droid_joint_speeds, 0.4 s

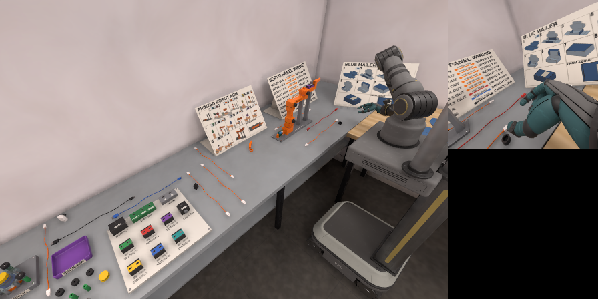R joints 35 60 -37 128 -49 -95 94, 329 -269 111, 79 45 -42, 50 -86 1, 22, tips 13 15 105, 13 64 105, 5 37 62. Torso joints 585. Base. Camera -98 996 785, 66 -42 -62, -61 -79 -11

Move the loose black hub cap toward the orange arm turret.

[-0.11, 0.46, 0.49, -0.33, 0.55, 0.18, -0.19, 0.72, 0.000, 0.000, 0.000, 0.000, 0.000, 0.000, 0.000, 0.000, 0.000, -0.001, 0.000, 0.000, 0.000]
